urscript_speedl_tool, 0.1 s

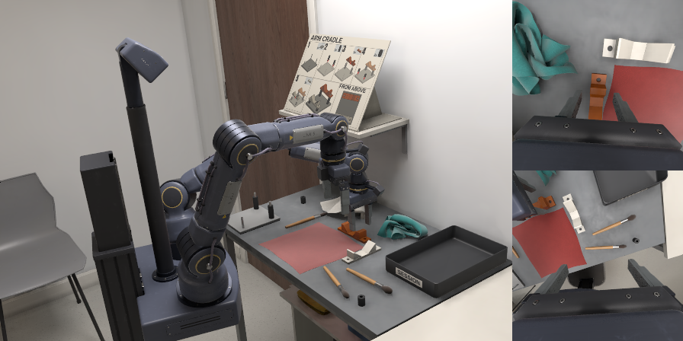R 156 671 1464, 0 100 0, 28 0 -96, 110. L 254 858 1680, 0 100 0, -85 0 -52, 57. Base. Camera 913, -4 35 93, 99 11 0

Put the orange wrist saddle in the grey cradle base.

speedl(in_tool([0.000, 0.000, 0.000, 0.00, 0.00, 0.00]), a=5) # right
rq_move(0) # right
speedl(in_tool([-0.013, -0.004, 0.010, 0.00, 0.00, 0.00]), a=5) # left
rq_move(117) # left
set_base([0.000, 0.000, 0.00])
